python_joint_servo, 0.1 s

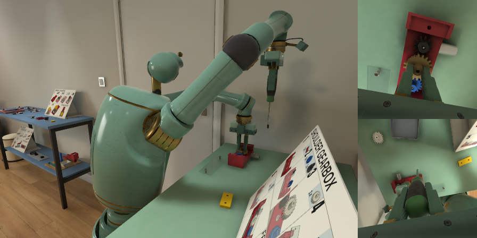R joints 163 27 -119 68 -99 138 -147, 547 -224 347, 0 0 -100, -76 -65 0, 29. L joints 123 -4 -100 74 138 -101 -33, 533 -80 62, 0 1 -100, 65 -76 -1, 17. Torso joints 148. Base. Camera 12 -831 399, 27 94 -22, 96 -28 -2
right.servo_j([2.843, 0.475, -2.076, 1.190, -1.732, 2.410, -2.571])
right.gripper.move(0.029)
left.servo_j([2.150, -0.073, -1.750, 1.291, 2.414, -1.762, -0.571])
left.gripper.move(0.017)
torso.move(0.148)
base.move(0.000, 0.000, 0.000)

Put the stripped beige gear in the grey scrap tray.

right.gripper.move(0.020)
left.servo_j([2.199, -0.072, -1.728, 1.280, 2.480, -1.813, -0.556])
left.gripper.move(0.000)
